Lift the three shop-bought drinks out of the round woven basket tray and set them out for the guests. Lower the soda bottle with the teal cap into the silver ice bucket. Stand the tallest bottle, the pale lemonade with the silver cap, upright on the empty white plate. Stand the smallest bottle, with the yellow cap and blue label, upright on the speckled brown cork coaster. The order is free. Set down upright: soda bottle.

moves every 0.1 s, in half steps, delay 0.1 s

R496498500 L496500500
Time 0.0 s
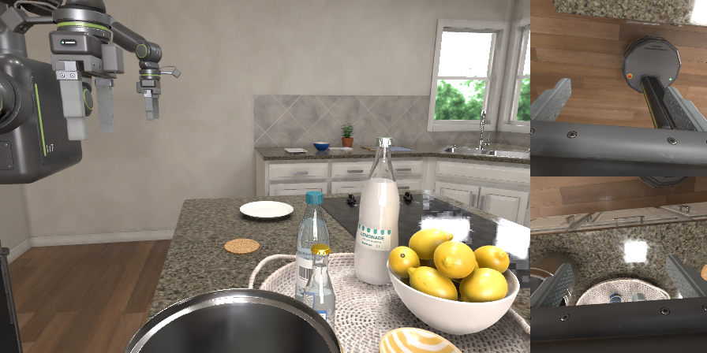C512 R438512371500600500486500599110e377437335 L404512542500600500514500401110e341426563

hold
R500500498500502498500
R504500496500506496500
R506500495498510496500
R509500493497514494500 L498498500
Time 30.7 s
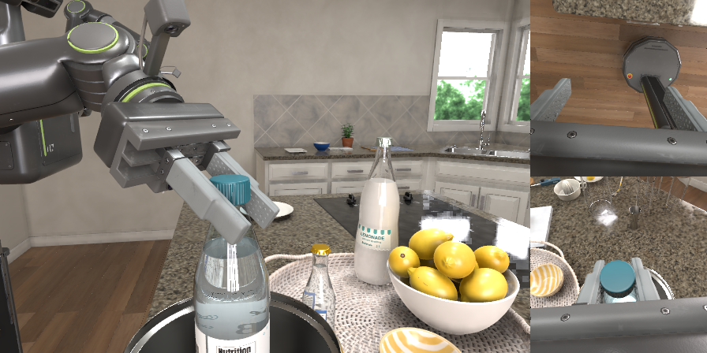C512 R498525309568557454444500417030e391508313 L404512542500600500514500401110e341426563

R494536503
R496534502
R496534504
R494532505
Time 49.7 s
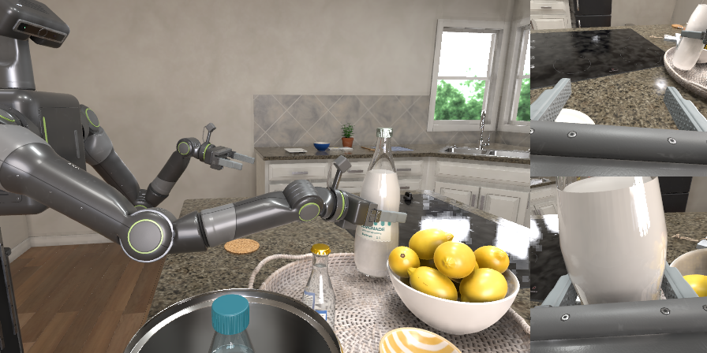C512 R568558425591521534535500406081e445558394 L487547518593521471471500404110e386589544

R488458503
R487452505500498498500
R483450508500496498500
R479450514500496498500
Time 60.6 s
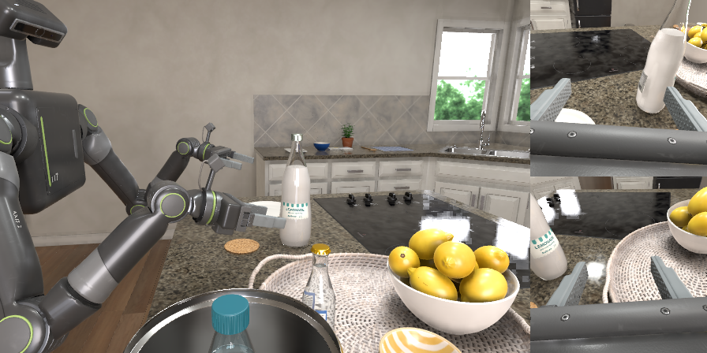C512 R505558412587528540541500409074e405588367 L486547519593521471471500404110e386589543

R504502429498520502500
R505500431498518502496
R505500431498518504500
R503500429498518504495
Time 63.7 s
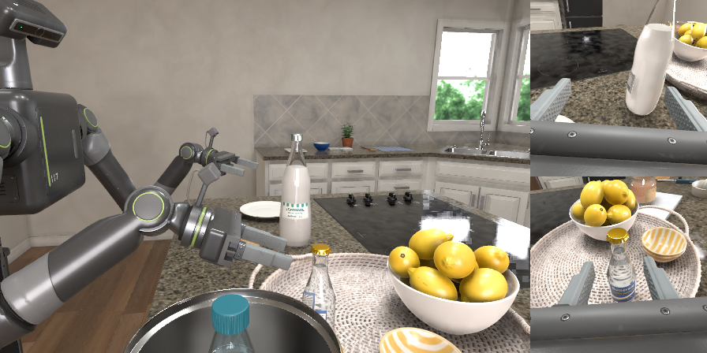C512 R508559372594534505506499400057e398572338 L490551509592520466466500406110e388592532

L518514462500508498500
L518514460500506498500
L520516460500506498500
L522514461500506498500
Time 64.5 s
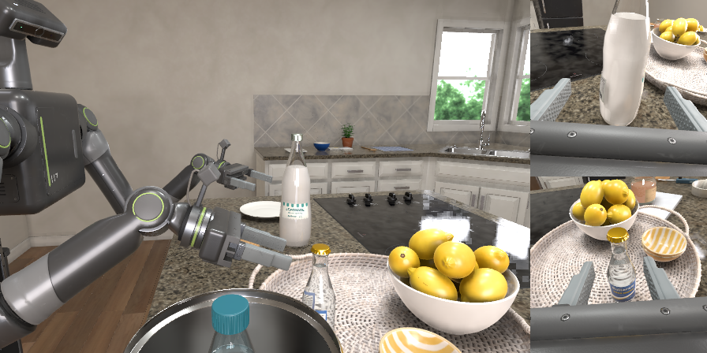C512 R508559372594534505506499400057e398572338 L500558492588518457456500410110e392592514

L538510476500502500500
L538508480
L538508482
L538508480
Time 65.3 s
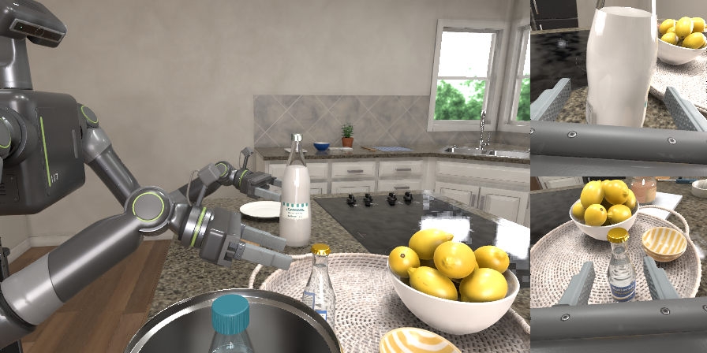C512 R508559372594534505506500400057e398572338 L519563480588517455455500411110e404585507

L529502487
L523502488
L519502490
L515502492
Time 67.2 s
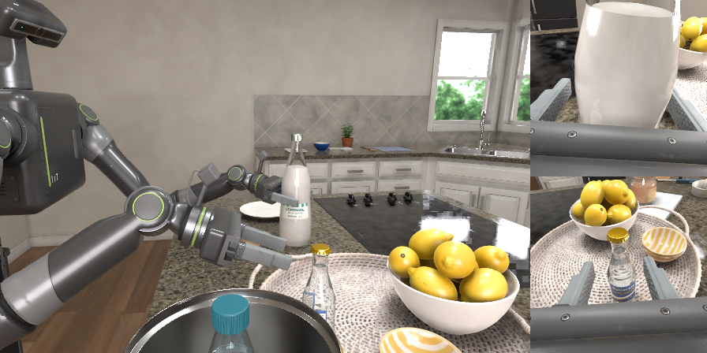C512 R508559372594534505506499400057e398572338 L529565476588517456455500411110e411579506

L498498500500500500460
hold
L496498502500500500460
L496498502500500500460
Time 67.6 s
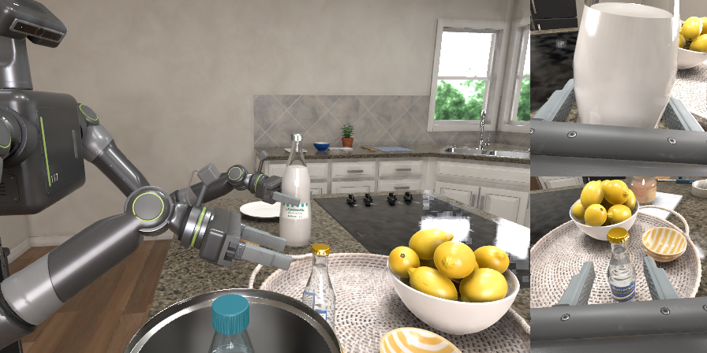C512 R508559372594534505506500400057e398572338 L529565475588518456455500411084e411579506

L496498504500500500490
L496498504498500500490
L496498504498500500490
hold
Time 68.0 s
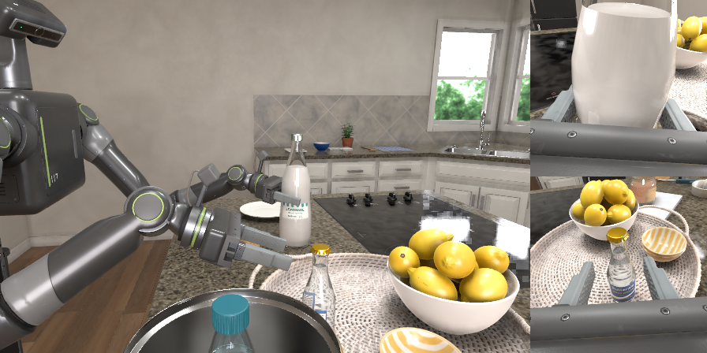C512 R508559372594534505506500400057e398572338 L529564475588518455455500411080e411579506

hold
hold
hold
L498496504
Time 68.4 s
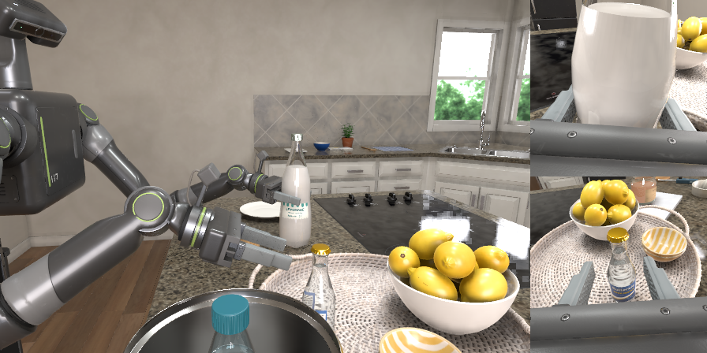C512 R508559372594534505506500400057e398572339 L529564475588517455455500411080e411579506

hold
L496492504
L496488502
L496482504
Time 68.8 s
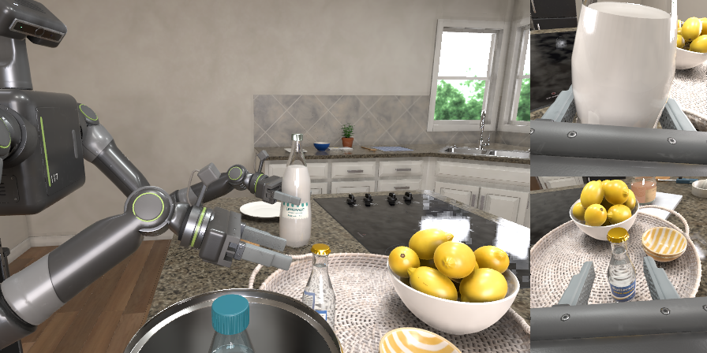C512 R508559372594534505506500400057e398572338 L529564475588518455455499411080e411579506

L496476504
L496472502
L494470499
L494476497500500496500
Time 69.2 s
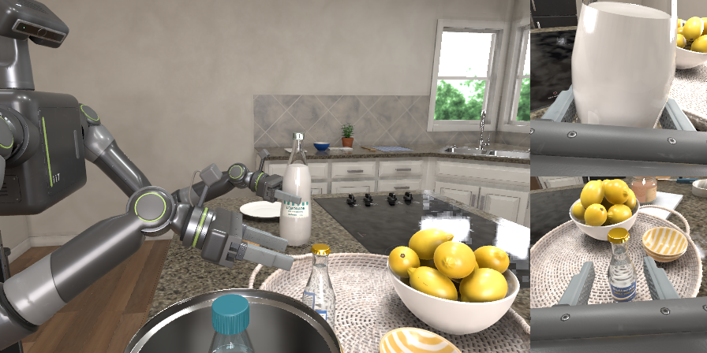C512 R509559372594534505506499400057e398572338 L529563476588519456455499411080e412578506

L494476499
hold
hold
hold
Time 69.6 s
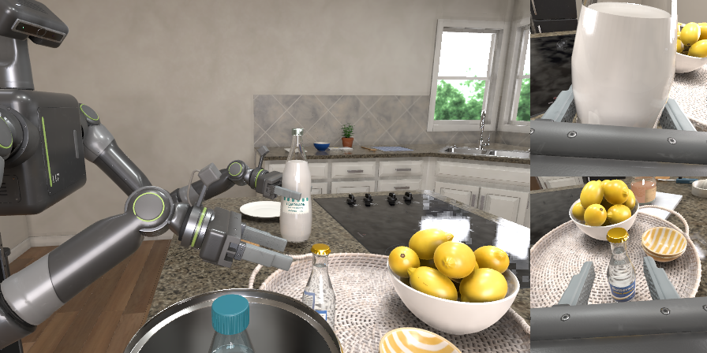C512 R508559372594534505506500400057e398572338 L529561476588517456455500411080e412578506

hold
hold
hold
L492488501
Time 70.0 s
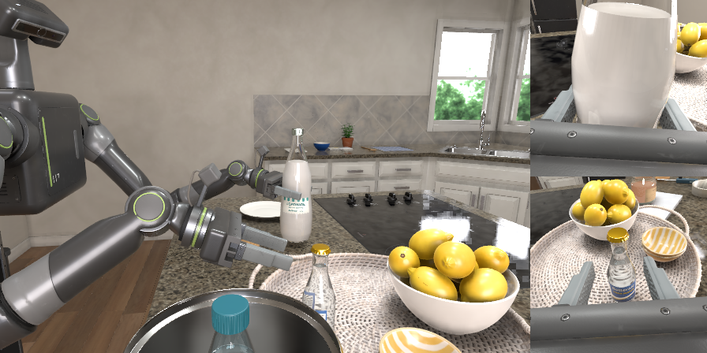C512 R509559372594534505506500400057e398572338 L529561476588517455455500411080e412578506

hold
hold
hold
L494488503
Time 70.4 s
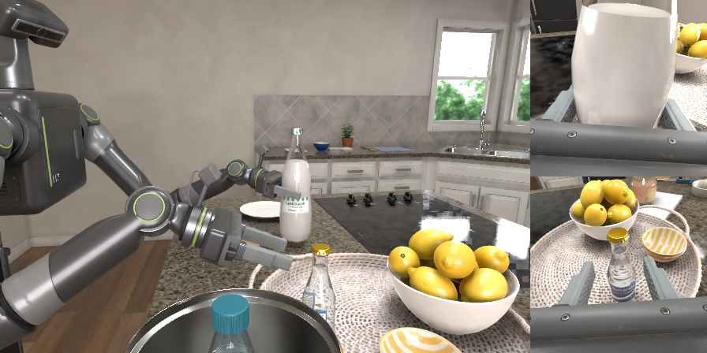C512 R509559372594534505506499400057e398572338 L529560476588517456455500411080e412578506

L492486505
L491482511
L492480515500498500500
L490476519
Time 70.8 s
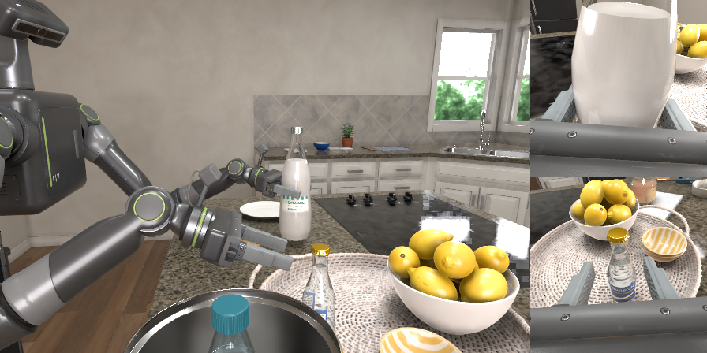C512 R509559372594534505506500400057e398572338 L529560476588518455455500411080e412578506

L490472521500498498500
L487472528500496498500
L485472532500496498500
L484474538500496498500
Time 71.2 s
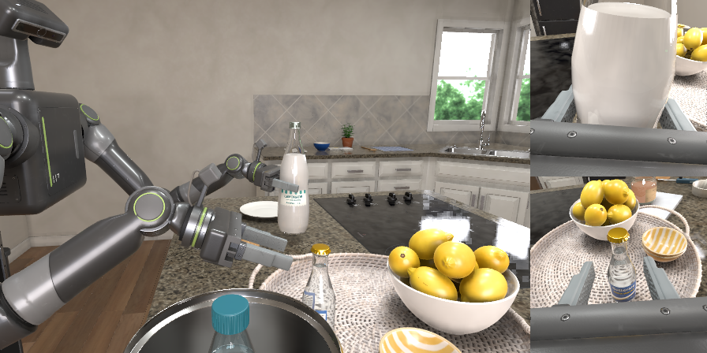C512 R509559372594534505506500400057e398572338 L527556481589518458457500410080e412578509

L484474542500494498500
L485476544500494498500
L484478542500494500500
L482480542500494500500
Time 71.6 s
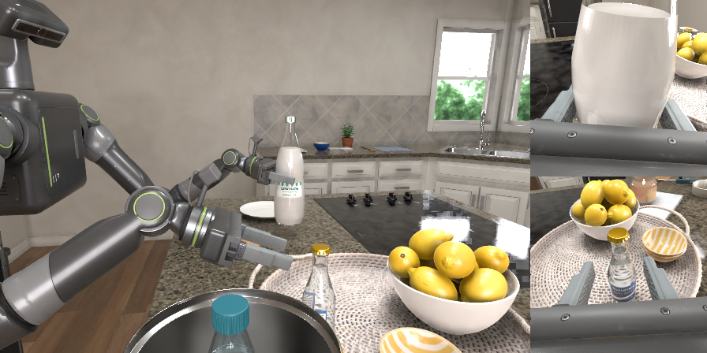C512 R509559372594534505506499400057e398572338 L525553490590517461460500408080e411579515

L483480544500494498500
L483482544500494498500
L483484546500494498500
L483486546500494498500
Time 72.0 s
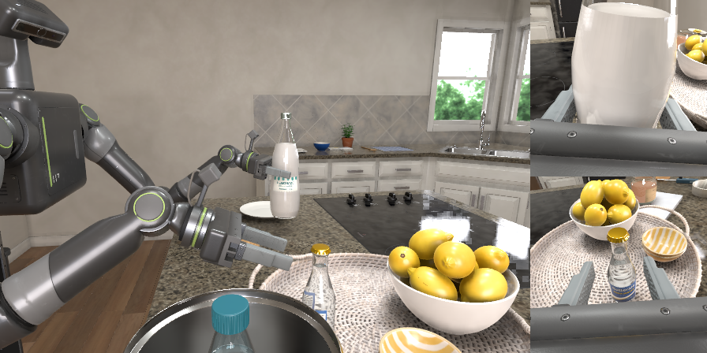C512 R509559372594534505506499400057e398572338 L523550499592518465465500406080e409580521

L481488544500494498500
L482488542500494500500
L484488542500494500500
L483488544500494498500
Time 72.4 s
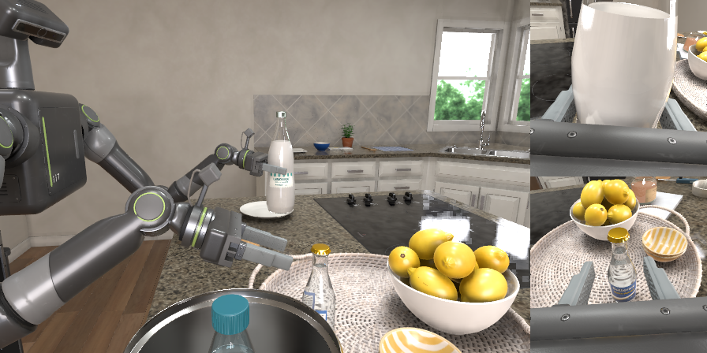C512 R509559372594534505506499400057e398572338 L520550509594518469469500405080e407581528

L481490546502492498500
L481490546502492500500
L483490544500494500500
L485492544500494498500
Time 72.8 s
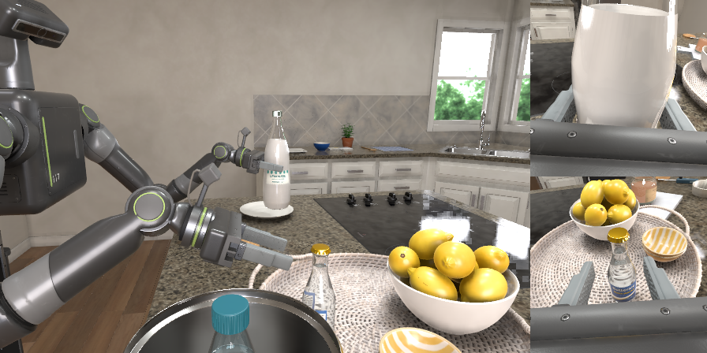C512 R509559372594534505506499400057e398572338 L517549519595518475474500403080e404581535

L485494546500494498500
L485492544500494500500
L484492542500494500500
L482492542500492498500
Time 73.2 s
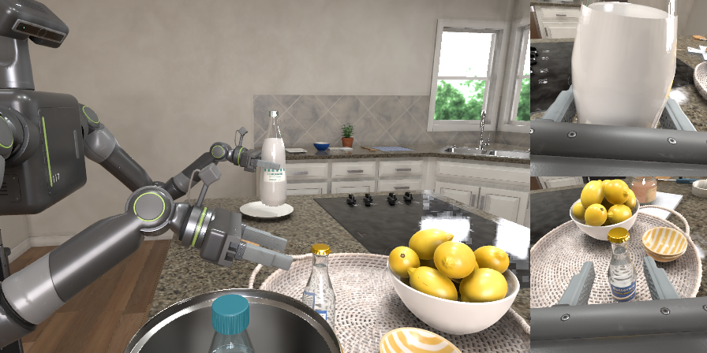C512 R509559372594534505506499400057e398572338 L515550529596518479478500402080e401581543

L482494542500492498500
L482492542502494500500
L482494542502494500500
L482502542500494500500
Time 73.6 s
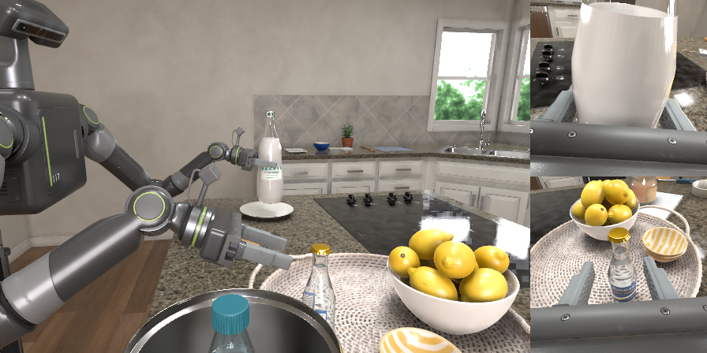C512 R509559372594534505506499400057e398572338 L512550538597517484483500401080e397581549

L484510538500494500500
L489518525
L492522515500496498500
L495522507
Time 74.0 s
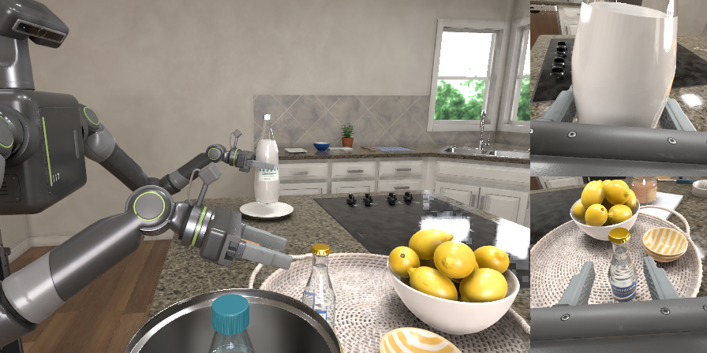C512 R508559373594534505506499400057e398572338 L510554546598518487487500401080e392581554

L494516503
hold
L494494501
L494494499
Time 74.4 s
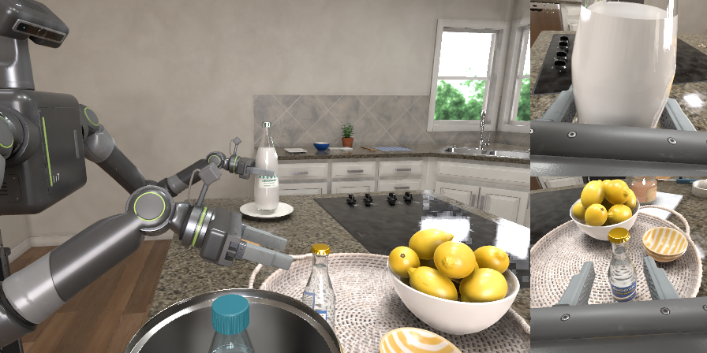C512 R509559372594534505506499400057e398572338 L510560548598517489488500401080e389583553

L494504499
L496506498
L496504498
L496500498
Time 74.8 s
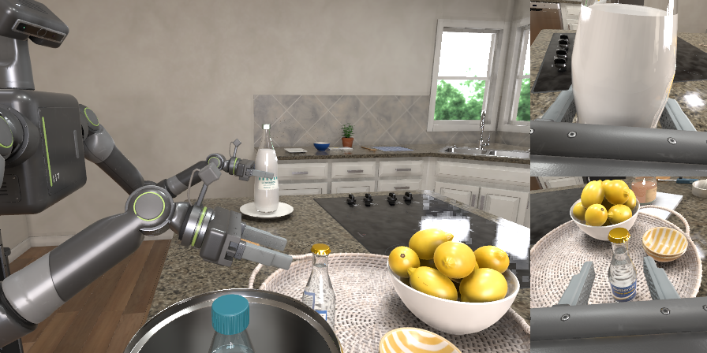C512 R508559372594534505506499400057e398572338 L509562548598517489488500401080e389583553

L496500498
L496496498
L496498498
hold
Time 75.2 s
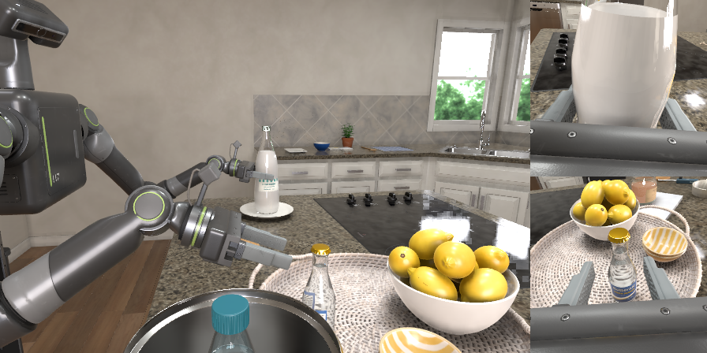C512 R508559372594534505506499400057e398572338 L509563548598517489488500401080e388584552

hold
L496502500500500500530
hold
hold
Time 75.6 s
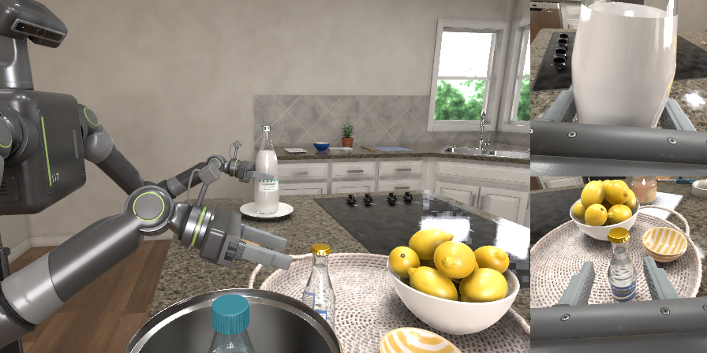C512 R508559372594534505506499400057e398572338 L510563547598517489488501401080e389584552

L496502500498500500500
hold
hold
hold
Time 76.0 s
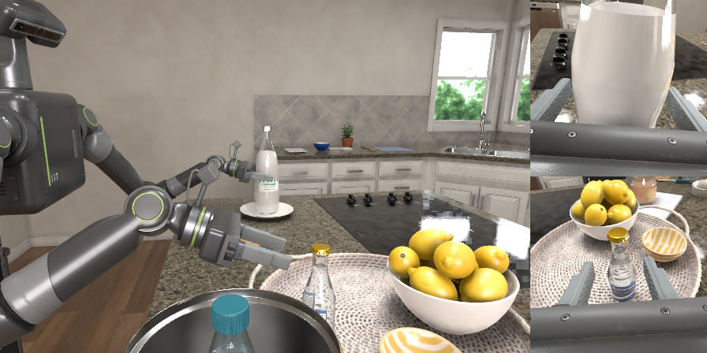C512 R508559372594534505506499400057e398572338 L509563547598517488488500401110e389584552

hold
hold
hold
hold
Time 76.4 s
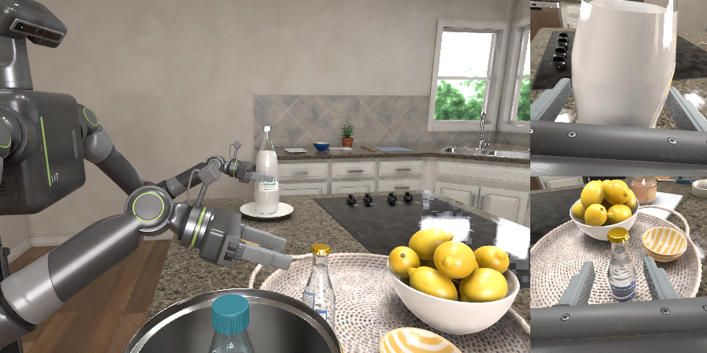C512 R508559372594534505506499400057e398572338 L509563547598517488488500401110e389584552

L500502500
hold
hold
hold
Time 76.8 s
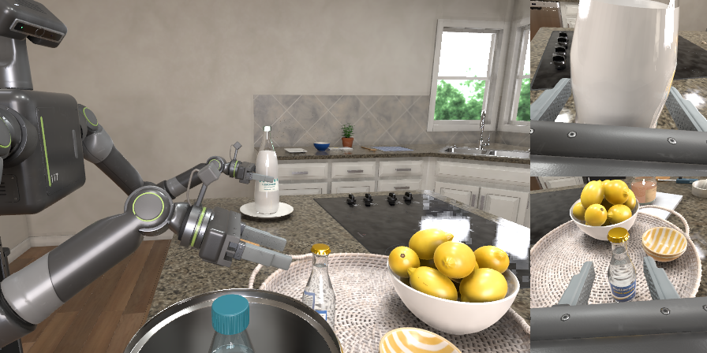C512 R508559372594534505506499400057e398572338 L510564547598517488488500401110e389584552

L494498503
L490496503
L482494502
L474492503
L466488506
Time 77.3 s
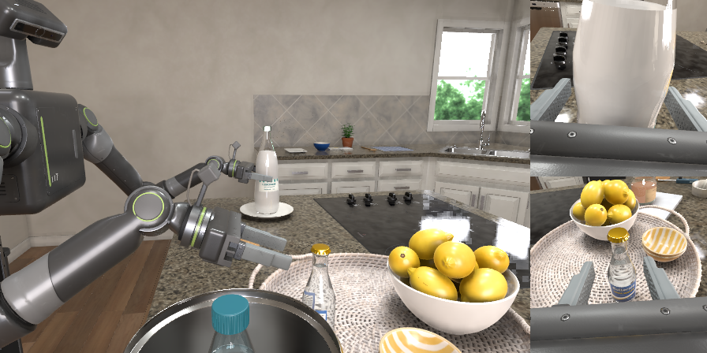C512 R508559372594534505506499400057e398572338 L508563547598517488488500401110e387584552

L460486506
L454486505
L452484505
L452484505
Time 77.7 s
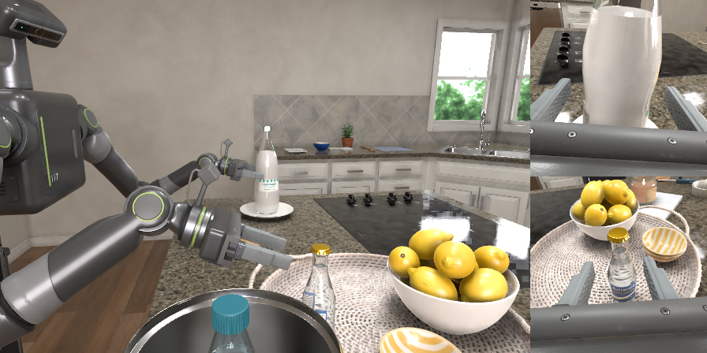C512 R508559372594534505506499400057e398572338 L500561548598517489488500401110e381585557

L452484507
L452484505
L452484503
L450484505
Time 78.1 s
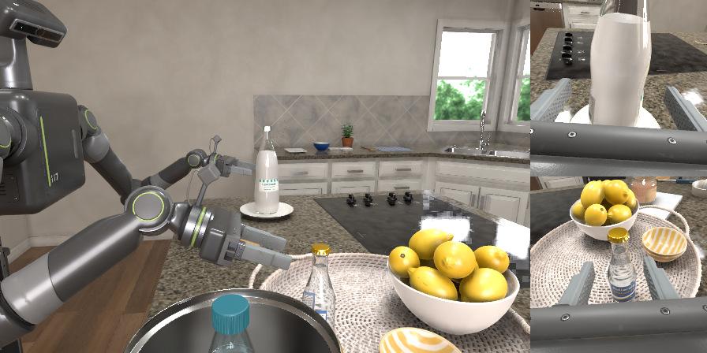C512 R508559372594534505506499400057e398572338 L490558550598517489488500401110e372584563

L450484505
L454486505
L458488504
L464490504
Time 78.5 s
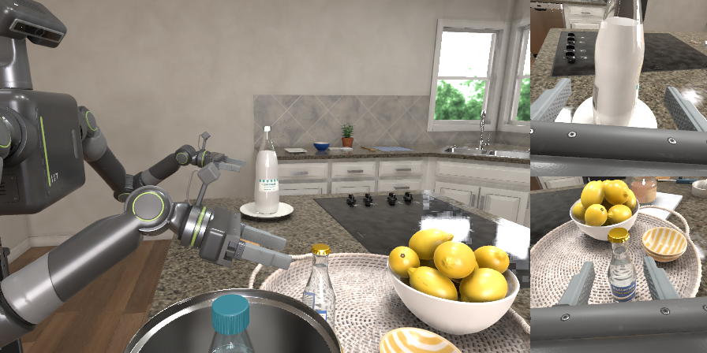C512 R508559372594534505506499400057e398572338 L479555551598517489488500401110e362580570

L472492503
L482494502
L490496501
hold
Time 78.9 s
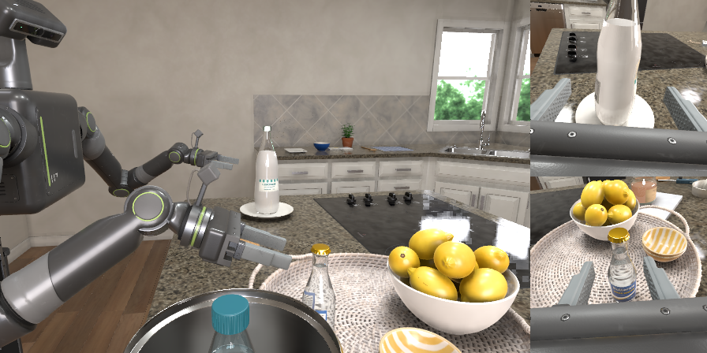C512 R508559372594534505506499400057e398572338 L474553551598517488488500401110e357577575

hold
R500498500
R504498500
R510500499
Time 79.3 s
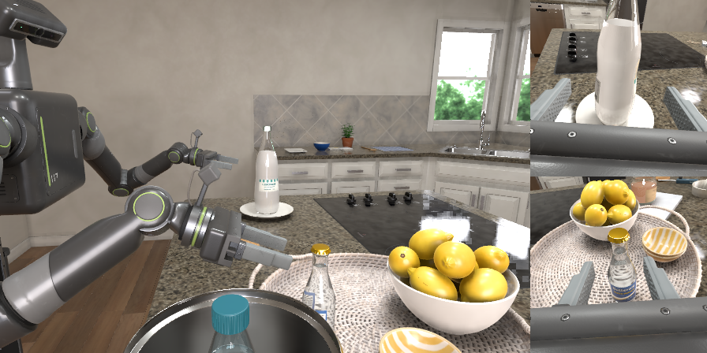C512 R509559372594534505506499400057e399572339 L473553551598517488488500401110e356576575

R514504499
R520506500
R526508501502500500500
R530510503
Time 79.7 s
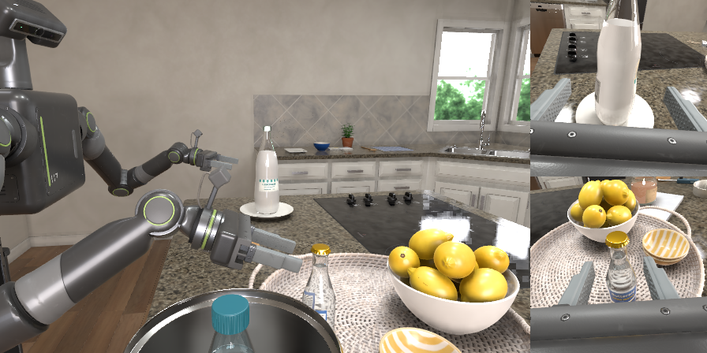C512 R513560372594534505506500400057e401573341 L473553551598517488488500401110e356576575

R532510501
R534508500
R534508502500500500500
R532508503 L496498500
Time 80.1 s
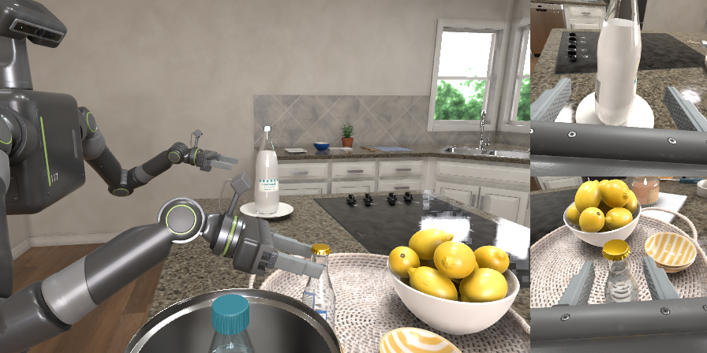C512 R521562372594534506506500400057e406575346 L473553551598517488488500401110e356576575

R528506503
R522504502
R516504500
R510500499
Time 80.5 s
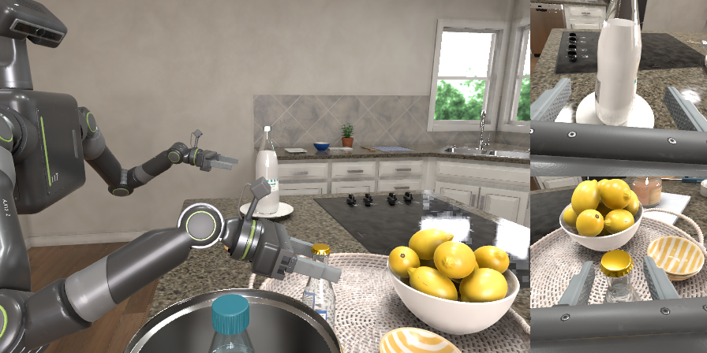C512 R527564373594534506506500400057e411575351 L473553552598517488488500401110e356576576

R506500499
hold
hold
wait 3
R498500496
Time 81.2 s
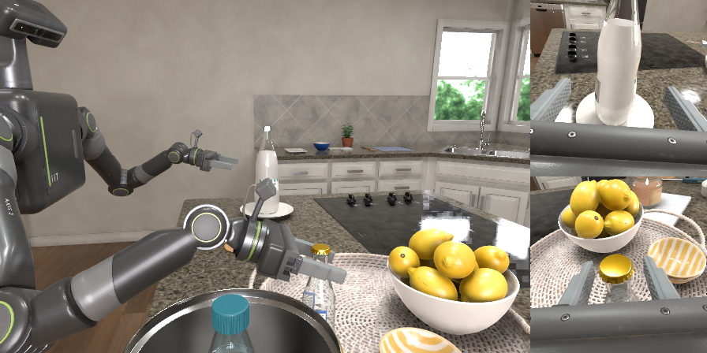C512 R529565373594534506506500400057e412575352 L473553552598517488488500401110e356576576

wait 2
R498498500
hold
R498498500500500500460
R498502500500500500460
R498506502500500500460
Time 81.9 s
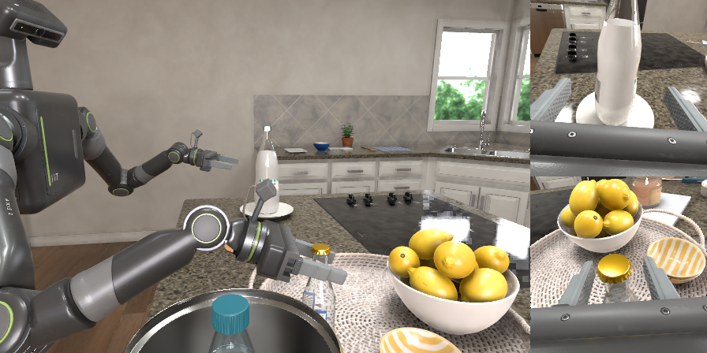C512 R529565372594534505506500400057e412575352 L473553552598517488488500401110e356576576

hold
R496500500500500500460
R496498500500500500461
hold
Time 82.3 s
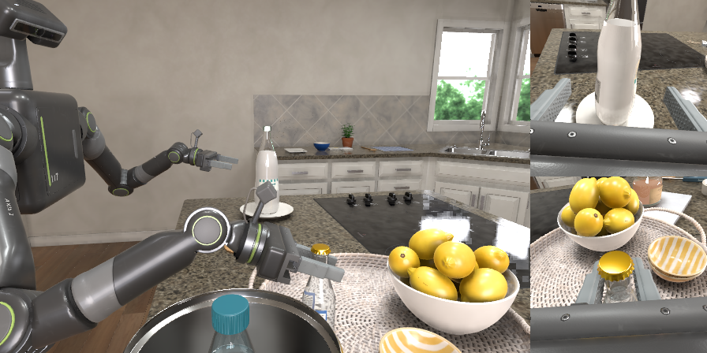C512 R529566373594534506506500400025e412576352 L473553552598517488488500401110e356576576

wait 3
R498496498
R498492498
R498484500
R496474502
